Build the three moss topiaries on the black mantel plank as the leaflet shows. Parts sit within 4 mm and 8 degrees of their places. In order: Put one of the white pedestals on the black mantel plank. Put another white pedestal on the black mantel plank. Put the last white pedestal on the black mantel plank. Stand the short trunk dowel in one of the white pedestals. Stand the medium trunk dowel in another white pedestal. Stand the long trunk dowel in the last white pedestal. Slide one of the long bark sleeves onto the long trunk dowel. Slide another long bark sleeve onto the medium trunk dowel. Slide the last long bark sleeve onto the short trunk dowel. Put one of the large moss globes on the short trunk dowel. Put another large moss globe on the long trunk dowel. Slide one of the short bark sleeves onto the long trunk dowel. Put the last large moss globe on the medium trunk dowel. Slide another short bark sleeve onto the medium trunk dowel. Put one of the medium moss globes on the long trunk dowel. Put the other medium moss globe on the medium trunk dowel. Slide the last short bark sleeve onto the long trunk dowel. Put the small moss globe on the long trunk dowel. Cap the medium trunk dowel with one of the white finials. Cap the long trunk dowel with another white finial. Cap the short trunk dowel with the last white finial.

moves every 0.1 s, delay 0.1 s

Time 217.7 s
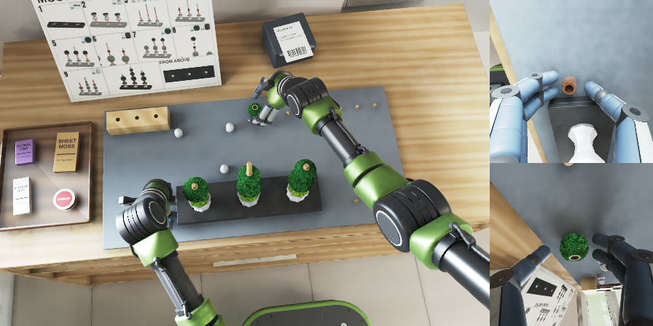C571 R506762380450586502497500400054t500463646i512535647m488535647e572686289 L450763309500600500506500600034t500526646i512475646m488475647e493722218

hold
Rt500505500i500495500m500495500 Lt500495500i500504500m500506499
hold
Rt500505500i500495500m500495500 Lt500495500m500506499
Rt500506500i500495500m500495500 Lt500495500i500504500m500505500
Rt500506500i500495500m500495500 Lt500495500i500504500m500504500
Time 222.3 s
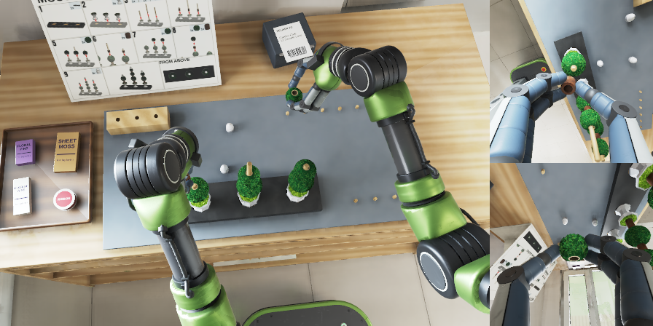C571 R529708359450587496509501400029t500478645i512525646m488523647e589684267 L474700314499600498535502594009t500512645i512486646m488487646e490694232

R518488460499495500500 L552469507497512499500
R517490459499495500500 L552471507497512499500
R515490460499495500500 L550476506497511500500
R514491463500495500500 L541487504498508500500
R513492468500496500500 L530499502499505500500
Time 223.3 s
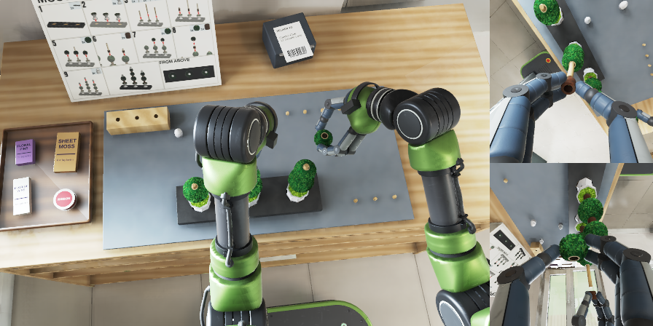C571 R540702334451587490519500402029t500478646i512525646m488523647e597692249 L502691318499600494552506585009t500512645i512486646m488487646e496692242

hold
hold
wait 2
L500499498
R499500499
hold
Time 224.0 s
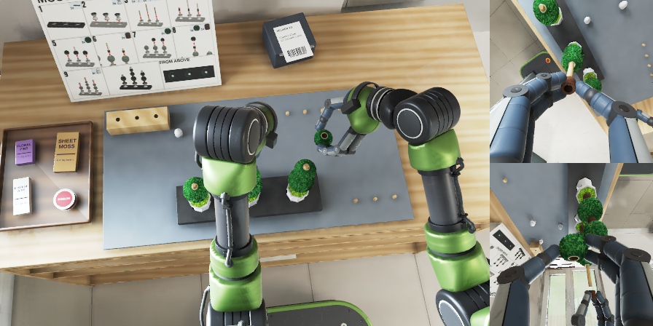C571 R539702334451587490519500402029t500478646i512525646m488523647e597692250 L502691318499600494552506585009t500512645i512486646m488487646e496692242

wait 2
L500500499
L499501499
L498502500
L499503500
L500503499
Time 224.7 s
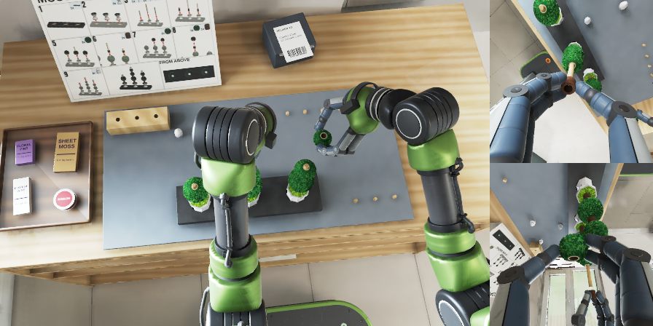C571 R539702334451587490519500402029t500478646i512525646m488523647e597692250 L502691318499600494552506585009t500512645i512486646m488487646e496692242

L500503498
L500503498
L500503499
L501504499
L500504499
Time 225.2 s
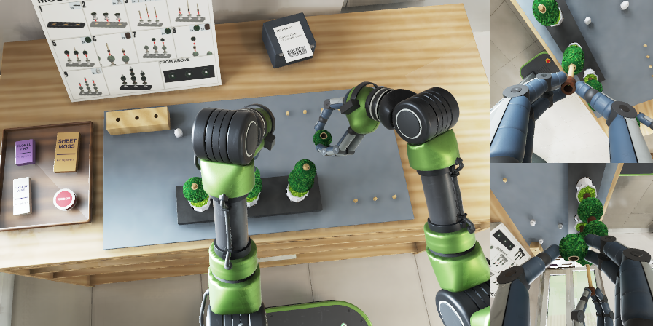C571 R539702334451587490519500402029t500478646i512525646m488523647e597692250 L502693318499600494552506585009t500512645i512486646m488487646e496692240

L500504499
L500504499
L500504498t500495499m500507497
hold
L500501499
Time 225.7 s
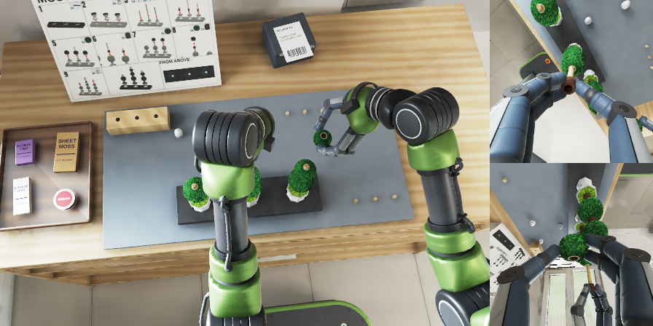C571 R539702334451587490519500402029t500478646i512525646m488523647e597692250 L502695318499600494552506585009t500512645i512486646m488487646e496693239

hold
hold
hold
L500503499
L500507498
L500512498t500493497m500506498
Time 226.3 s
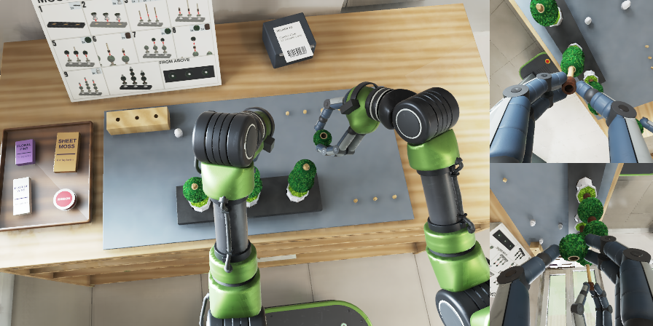C571 R539702334451587490519500402029t500478646i512525646m488523647e597692250 L501696318499600494552506585009t500513646i512486646m488488646e496693238

L500515499
L500517499
L500518499
L500517498
L500514499
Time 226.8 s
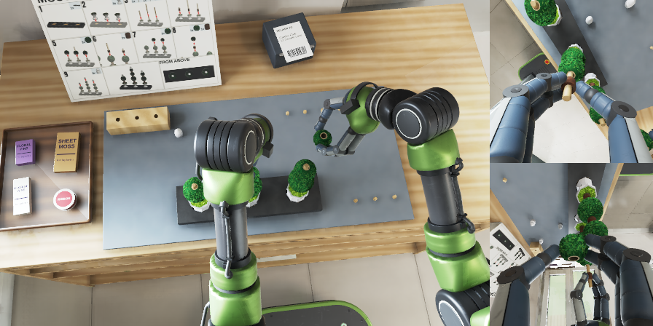C571 R539702334451587490519500402029t500478646i512525646m488523647e597692250 L501703318499600494552506585009t500512645i512486646m488488646e496694234

L501509499
L501506499
L501504499
hold
hold
